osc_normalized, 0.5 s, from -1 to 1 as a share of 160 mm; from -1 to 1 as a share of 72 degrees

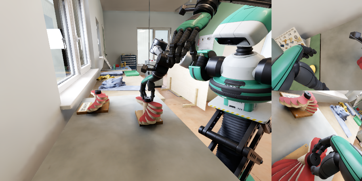R 486 -245 121, -1 0 -100, 2 -100 0, 33, tips 10 20 124, 26 67 125, 5 69 125, -10 43 56, -22 42 51. L 524 -10 332, 0 0 -100, -100 0 0, 96, tips 15 12 123, 21 -106 124, 4 -106 125, -13 -107 122, -28 -104 102. Base. Camera 897 276 362, -52 -80 -29, -84 55 -2

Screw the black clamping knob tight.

[0.000, 0.000, 0.000, 0.000, 0.000, 0.000, -0.09, 0.023, -0.040, 0.001, -0.009, 0.071, 0.001, 0.005, 0.052, 0.001, 0.002, -0.014, 0.036, 0.001, -0.011, 0.029, 0.000, 0.000, 0.000, 0.000, 0.000, 0.000, -1.00, 0.000, 0.000, 0.000, 0.000, 0.000, 0.000, 0.000, 0.000, 0.000, 0.000, 0.000, 0.000, 0.000, 0.000, 0.000, 0.000, 0.000, 0.000]
